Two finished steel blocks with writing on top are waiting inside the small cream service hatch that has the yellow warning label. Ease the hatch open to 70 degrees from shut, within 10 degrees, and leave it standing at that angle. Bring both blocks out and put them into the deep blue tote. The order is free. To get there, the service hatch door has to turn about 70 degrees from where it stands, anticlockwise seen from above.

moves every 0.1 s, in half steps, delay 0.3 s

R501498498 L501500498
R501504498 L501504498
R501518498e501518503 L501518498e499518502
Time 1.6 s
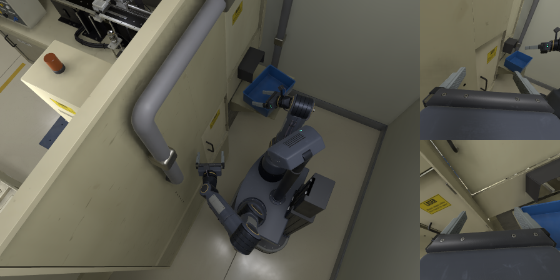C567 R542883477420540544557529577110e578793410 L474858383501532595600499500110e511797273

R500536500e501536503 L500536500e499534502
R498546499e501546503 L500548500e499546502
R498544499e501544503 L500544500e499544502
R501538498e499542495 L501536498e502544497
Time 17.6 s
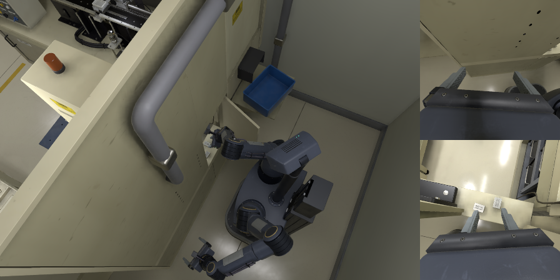C567 R467949435454588514522495597051e501836379 L449892269445572542562501578110e544812273

R493534512499508502500
hold
hold
hold
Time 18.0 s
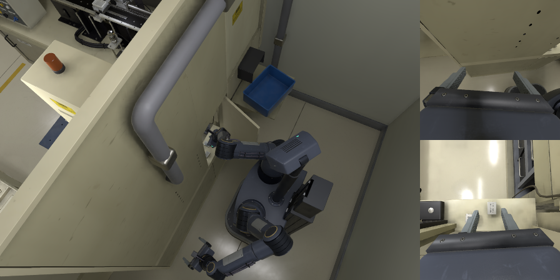C567 R463960442456587521542499591051e493846382 L449892269445572543563501578110e544812273

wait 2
R502498501
hold
R502498501
R502498501
hold
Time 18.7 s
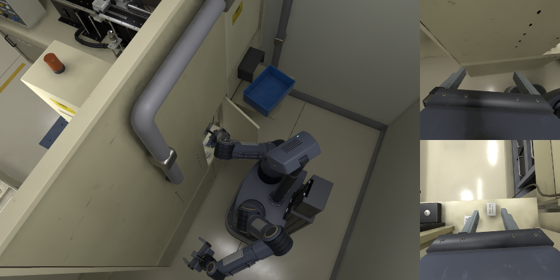C567 R463962442456587521542500591051e492848383 L449892269445572543563501578110e544812273

R502500501500502500509
R497520505500504500500
R490546508500508500500
R487562511500508500500e472568497
R485568509499506502500
R488556509
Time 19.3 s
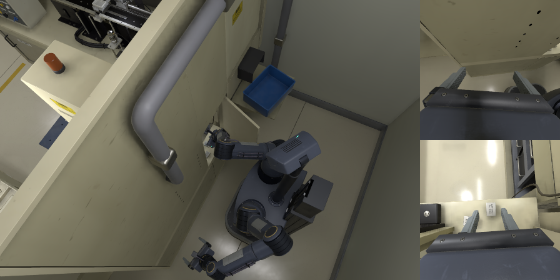C567 R462963443456587522544500590051e491849383 L449892269445572543563501578110e544812273

R491540506
R496520502
R500508500
hold
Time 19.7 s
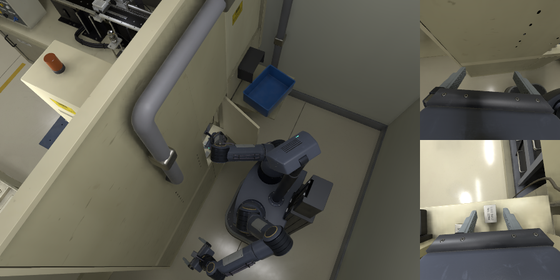C567 R459976445457587523548500588060e486863384 L449892269445572543563501578110e544812273

R502498501500500500460
R502498501500500500460
R502498501500500500460
R503498499500500500460
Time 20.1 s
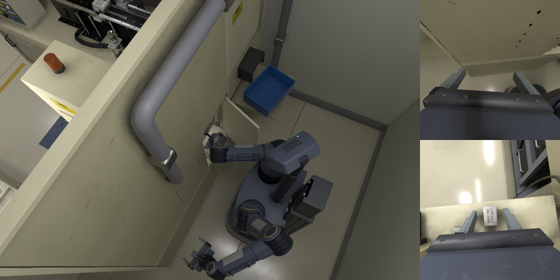C567 R458979445456587523548500588060e485866384 L449892269445572543563501578110e544812273

R503498499500500500460
hold
hold
hold
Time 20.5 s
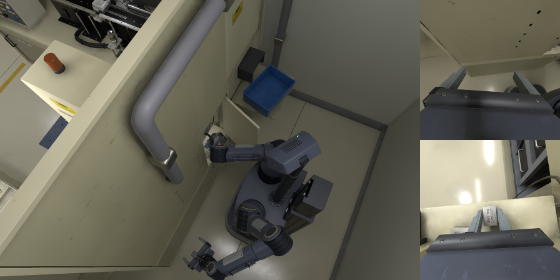C567 R459979445457587523548500588030e485866384 L449892269445572543563501578110e544812273

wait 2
R507474497500502500500
R513448489500506500500
R524422480498510499500
R537410471497514498500e547396484
R545402464495518497500e564382487
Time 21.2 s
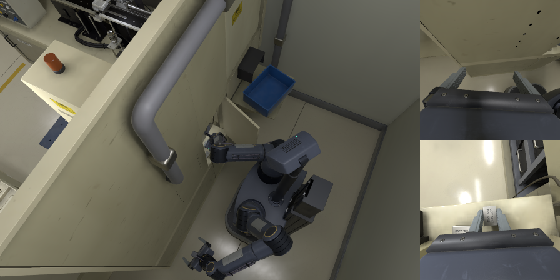C567 R459976444457587524549500587030e486864384 L449892269446572543563501578110e544812273

R548402464496518495500
R548400464496518495500
R548402464497518498500
R545404464497518498500
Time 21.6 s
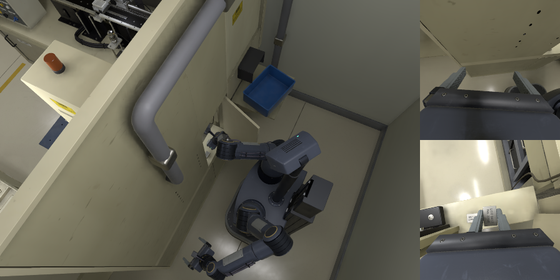C567 R468955437462589526559501581030e500837381 L449892269445572543563501578110e544812273

R543400468497516498500
R538398476497514501500
R538392476499514502500
R536390475500512500500
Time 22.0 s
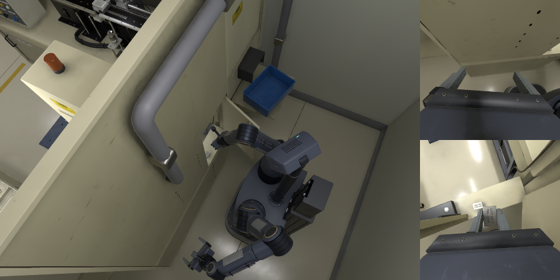C567 R476937430467590529568501574030e519817389 L449892269445572543563501578110e544812273

R531392479500510500500
R528388484502508501500
R525388490503508502500
R522388495503506502500
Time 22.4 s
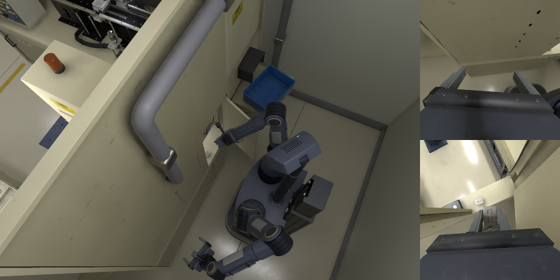C567 R485913425469590531574502567030e558805410 L450892269445572543563501578110e544812273

R519384500503506502500
R518384509503504502500
R517384515503504502500
R519386523503504502500
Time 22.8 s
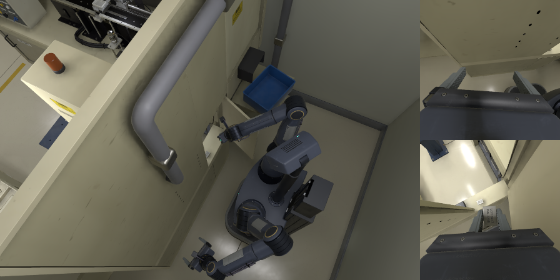C567 R489892423469589534577502564030e575806416 L450892269445572543563501578110e544812273

R519390530503504502500
R522394541503504502500e526516518
R523400551503506499500e520514517
R528410566503506499500
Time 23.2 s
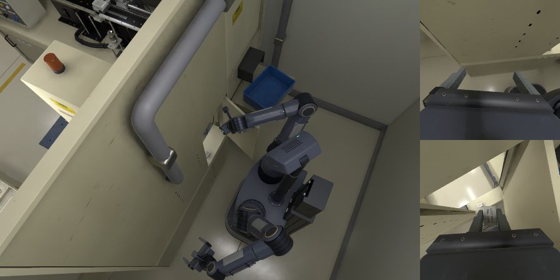C567 R494866428469587537579502562030e588811422 L450892269445572543563501578110e544812273

R532420578500506500500
R539440590498508499500
R542464596499508497500
R548488602499508497500
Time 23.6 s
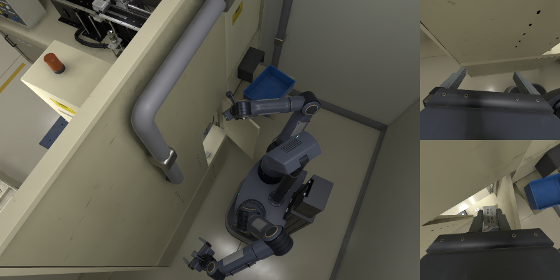C567 R498849439470587539580501559030e591813425 L450892269445572543563501578110e544812273

R549510600498508499500
R548532595500508500500
R546546589501508498500
R547558585501506498500e525514506
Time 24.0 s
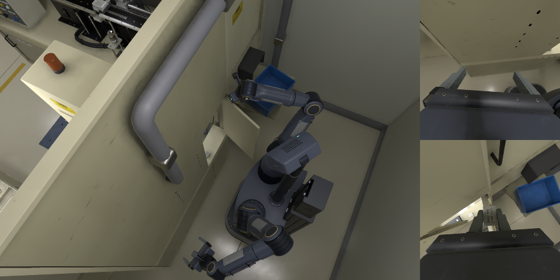C567 R507844459473588539584501555030e596815425 L450892269445572543563501578110e544812273

R546564578500506500500
R544570574
R544574569500504500500
R545578568500506500500
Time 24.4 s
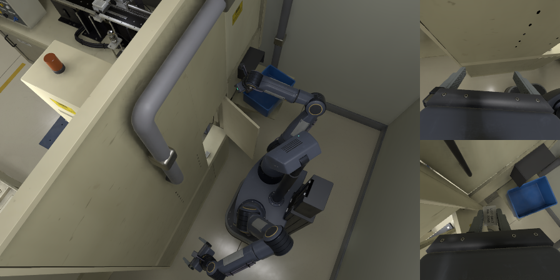C567 R517854478476588540586500551030e601817426 L450892269445572543563501578110e544812273

R545578565e504506505
R543580564502504501500e501506510
R543580564502504501500e498506515
R543578559503506499500e496508521
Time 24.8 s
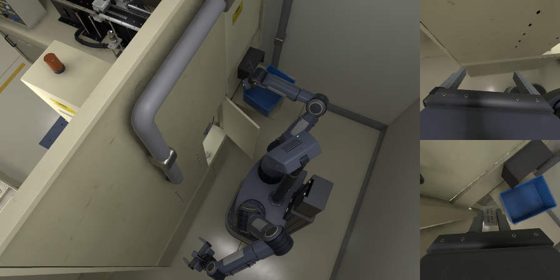C567 R526870493478589540588501547030e604819426 L450892269445572543563501578110e544812273

R545580560
R547580561502504501500
R547578561502504501500
R550580561502506501500
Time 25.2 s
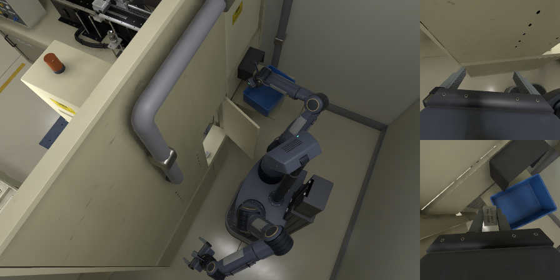C567 R535888507479588542590500544030e604820429 L450892269445572543563501578110e544812273

R548578560502506501500
R551580559502506501500
R549578558
R549578558503504499500
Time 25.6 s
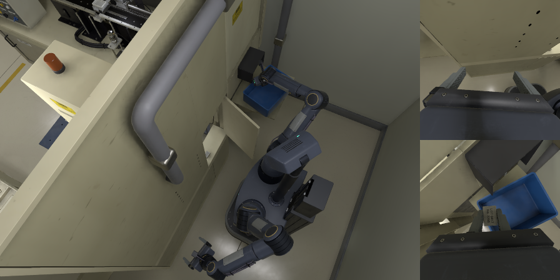C567 R547907522480588543591500541030e608832441 L450892270445572543563501578110e544812273

R549580558502506501500e514562539
R550580556503506502500
R549580554504506500500
R545584549503506499500
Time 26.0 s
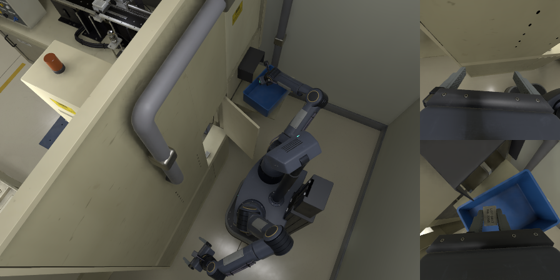C567 R556922533482588544592500538030e612842448 L450892270445572543563501578110e544812273

R537584544
R526574530502502501500
R516558517502502501500e498544518
R503530507e494516510
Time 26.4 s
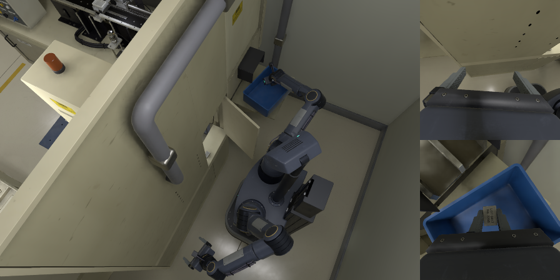C567 R567941544483587546594500535030e614857455 L450892270445572543563501578110e544812273

R497508501
hold
hold
hold
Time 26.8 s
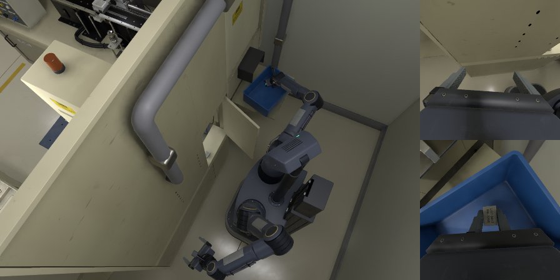C567 R569952547483587546594500534030e615867459 L450892270445572542563501578110e544812273

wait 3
R498496499
hold
R499496497
R499496497
R499508497
R498530499
R498548499
R500554500
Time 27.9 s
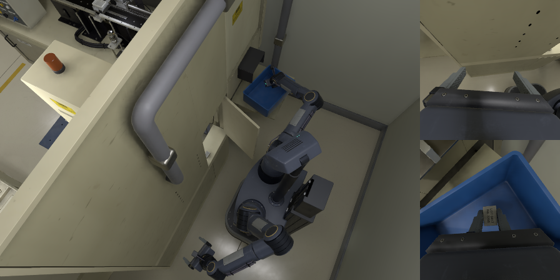C567 R569951547483587546594500534030e614866459 L450892270445572542563501578110e544812273

R501548498
R500538496
R499524497500500500516
R500510500
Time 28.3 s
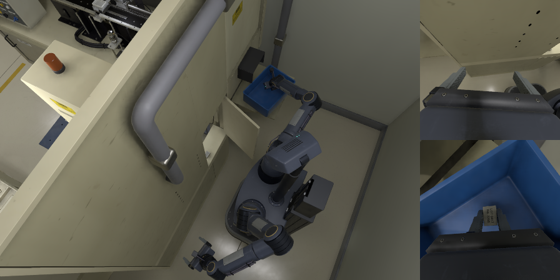C567 R569960547483587546594500534030e614872461 L450892270445572542563501578110e544812273

R500500500
hold
hold
hold
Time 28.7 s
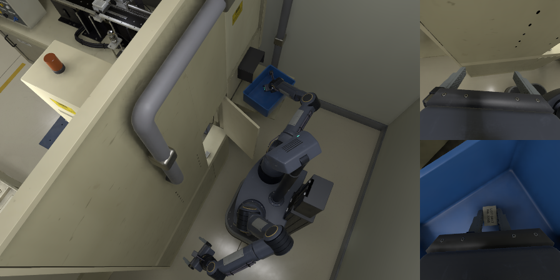C567 R569966547483587546594500534044e614876462 L450892270445572542563501578110e544812273

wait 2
R496474495e500478496
R492446490500498500500e502456489
R486418480503496499500e504436482
R478408468500492500500e507428474
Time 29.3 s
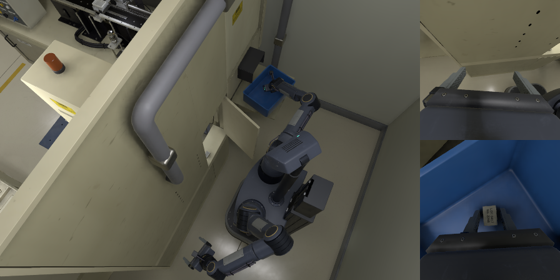C567 R569966547483587546594500534046e614876462 L450892270445572542563501578110e544812273

R470402461500490500500e507428469
R463400456500488500500e505428465
R462404451500488500500
R460404450500488500514
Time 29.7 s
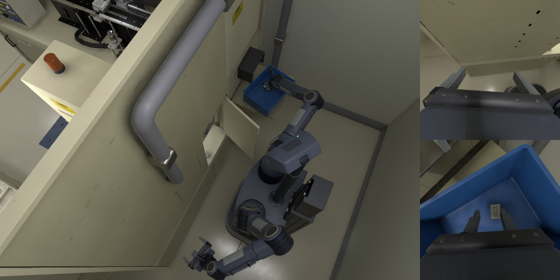C567 R566949542481587546593500538046e615864458 L450892270445572542562502578110e544812273

R459408449500488500500
R460410447498488499500
R458408446497488501500e493440458
R458410446499488502500
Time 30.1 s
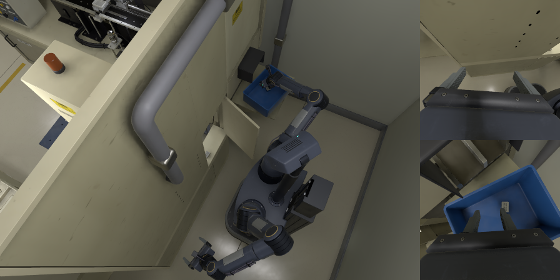C567 R558930532478587545589499545046e615849450 L450892270445572542562501578110e544812273

R456408445500486500500
R456412445498488499500
R455412447498488499500
R456412445498488499500
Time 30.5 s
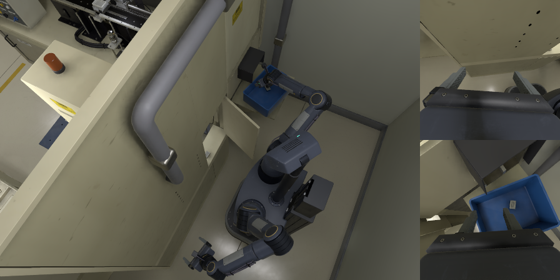C567 R548908519474587542584499554060e613834439 L450892270445572542562501578110e544812273

R457410443497488501500
R456412442497488501500
R455414444500490500500
R455414444498490499500
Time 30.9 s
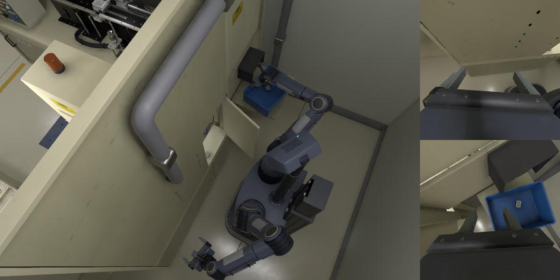C567 R540892509472588539580499560060e612828433 L450892270445572542562501578110e544812273

R454416441498488499500
R453418439498488499500
R453420436500490500500
R451422430499490502500
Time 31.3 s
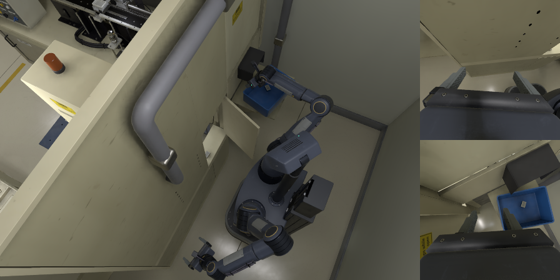C567 R530872495469588536574499567060e610823427 L450892269445572542562501578110e544812273

R451428428499488502500
R450434425500486500500
R445440417500486500500
R444452412500486500500
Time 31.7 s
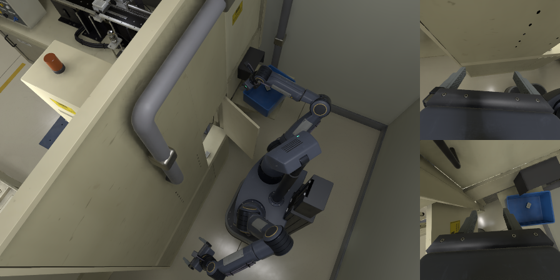C567 R521858483466588533570499572060e608821426 L450892269445572542562501578110e544812273

R444466407501486503500
R447480407501486503500
R447496402501486503500
R447512402502486504500e480494506
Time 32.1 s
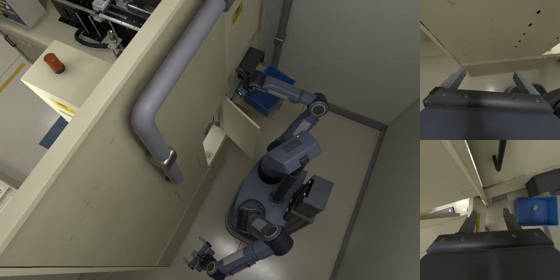C567 R509846463463588530561499579060e603818426 L450892269445572542562501578110e544812273

R451528404502486504500e481496507
R453542408501486503500
R458558416501486503500
R462570420501488503500
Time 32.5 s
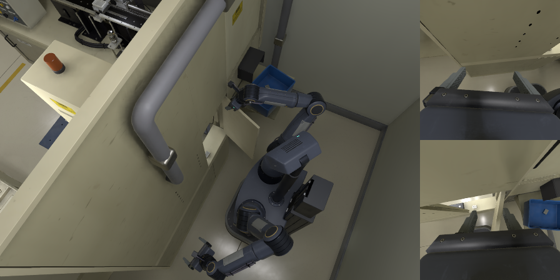C567 R499847445458587528554499584060e600817426 L450892269445572542563501578110e544812273

R468578429499488502500
R469586439496490500500
R475594449496490500500
R477602458495490497500
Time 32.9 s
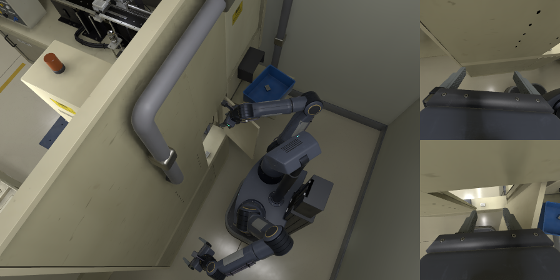C567 R491860427455586525546499589060e595815426 L450892269445572542562501578110e544812273

R483604466496492495500
R484606472496492495500
R487608478496492495500
R490610482496492495500
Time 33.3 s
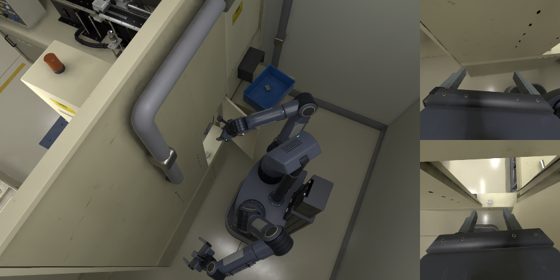C567 R485883415455587519539500592060e584809420 L450892269445572542562501578110e544812273

R491608485496490495500
R491610485496488495500e395490457
R492608486499488497500
R493610484500486500500
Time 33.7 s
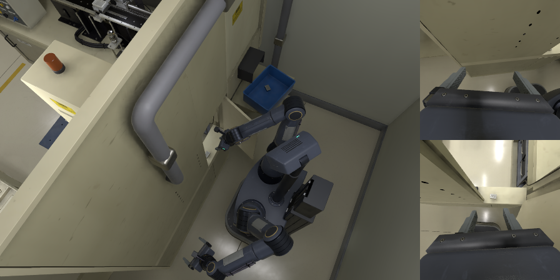C567 R483903411458589515534501594060e573806415 L450892269445572542562501578110e544812273

R495610481500482500500
R496604479501480503500e351548369
R495600478504478505500e352576355
R493594481505474508500e360602368
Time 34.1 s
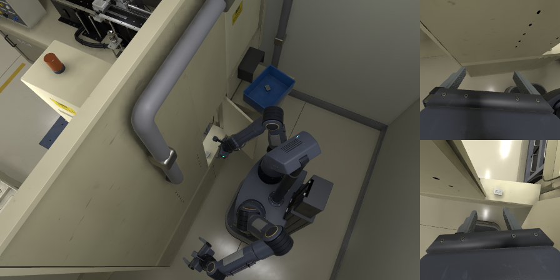C567 R481927408458590510525501597060e548805403 L450892269445572542562501578110e544812273

R492588483505470510500e379616398
R492588483504466512500e391626426
R489572487504464512500e418610462
R488558493504462509500e435594488
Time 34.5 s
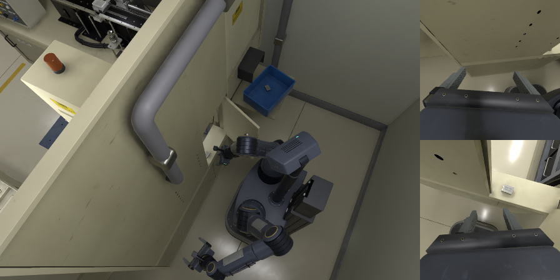C567 R480948403454589504508500600060e518820376 L449892269445572542562501578110e544812273

R485540502502462508500
R484526511500460507500e460542543
R481510524500460504500e472514565
R479494534499462502500
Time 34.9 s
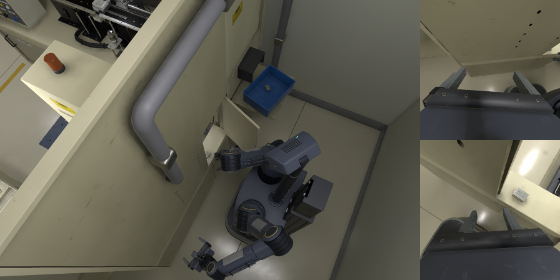C567 R477962400448585494482496598060e500843365 L449892269445572542562501578110e544812273

R477482542498462499500
R479476550500462496500
R476470558501462494500e502488550
R473468563501462494500e499496544
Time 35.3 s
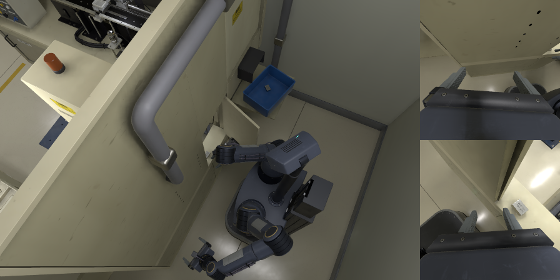C567 R473963406450584479455496589060e493848377 L449892269445572543563501578110e544812273

R472474565502464492500e494508541
R471484567502464492500e488520539
R474508550502472492500
R482530526503482495500
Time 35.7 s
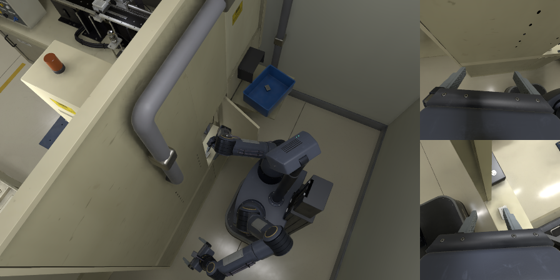C567 R467957417461586467432498574060e493845388 L449892269445572543563501578110e544812273

R489530507501492498500
R496514502
hold
hold
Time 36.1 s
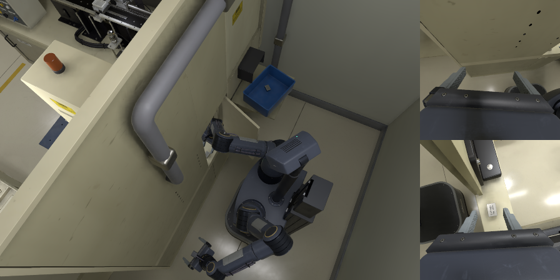C567 R462960426472589463420500561060e490851394 L449892269445572543563501578110e544812273

hold
hold
R504500500
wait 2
R499526497499492502500
